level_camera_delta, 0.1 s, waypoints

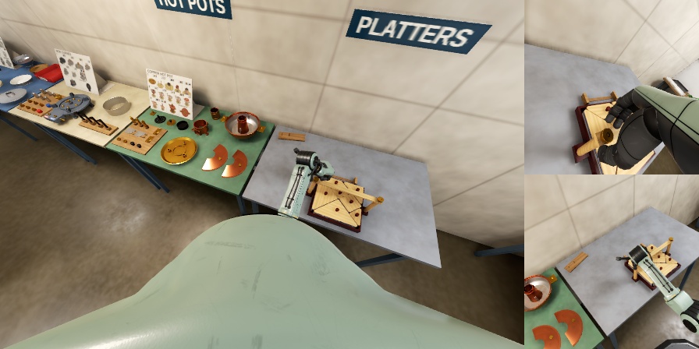R 287 784 478, 0 100 0, 95 0 32, 44, tips 20 25 149, 31 88 150, 8 88 150, -14 48 79. Base. Camera 1792, 0 84 54, 100 0 0

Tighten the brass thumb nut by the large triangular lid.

R491450477500500500533t500482500i500517500m500518500r500500499 B500500500
